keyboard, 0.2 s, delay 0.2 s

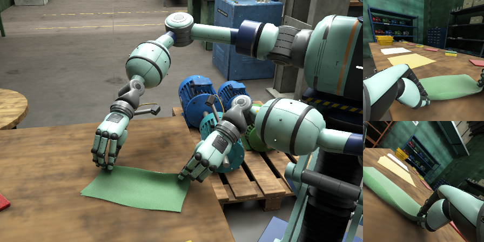R -183 496 695, -20 89 -42, -18 -45 -87, 0, tips 15 38 125, 22 51 126, 3 48 125, -12 47 122. L 5 495 652, -62 78 -1, 19 16 97, 0, tips 16 -38 125, 16 -52 126, 7 -44 67, -10 -42 59. Camera 521, 0 47 88, 100 0 0

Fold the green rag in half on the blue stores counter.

R> z3 thumb -1 -16 3 index 1 17 4 middle -1 16 1 ring -1 13 0 L> thumb 0 14 1 index -2 -15 1 middle 0 0 4 ring 0 1 4
